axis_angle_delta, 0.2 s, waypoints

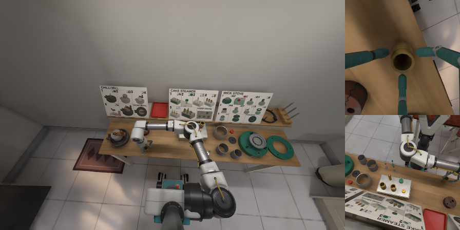R 355 252 73, 0 0 -100, -55 83 0, 52, tips 0 -32 199, 28 16 199, -28 16 200. Base. Camera 73 3 1076, 54 3 -84, 5 -100 0

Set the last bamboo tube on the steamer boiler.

position: 0.0 0.0 -0.7; thumb: 0.0 0.0 0.0; index: 0.0 0.0 0.0; middle: 0.0 0.0 0.0
base: 0.0 0.0 0.0
